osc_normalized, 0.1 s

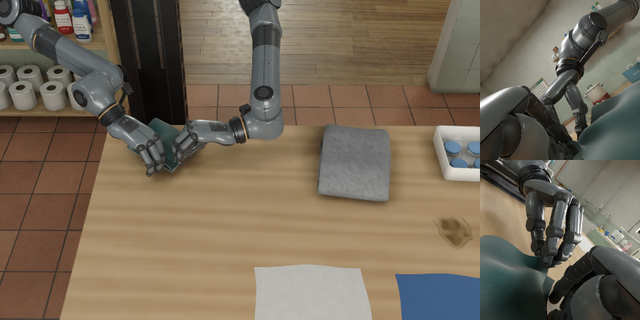R 615 109 880, 18 24 -95, 58 76 30, 6, tips 16 36 123, 25 58 125, 6 58 125, -14 59 121. L 600 172 903, 17 -66 -73, -17 71 -68, 0, tips 17 -39 125, 24 -55 126, 6 -52 125, -13 -48 121. Camera 1507 310 1803, -70 0 -71, 0 100 0

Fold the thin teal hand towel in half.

[0.000, 0.000, 0.000, 0.000, 0.000, 0.000, 0.78, 0.000, 0.000, 0.000, 0.001, -0.007, 0.004, 0.000, 0.000, 0.000, 0.000, 0.000, 0.000, 0.007, 0.000, 0.000, 0.000, 0.000, 0.000, 1.00, 0.000, 0.000, 0.000, 0.000, 0.000, 0.000, 0.000, 0.000, 0.000, 0.000, 0.000, 0.000]
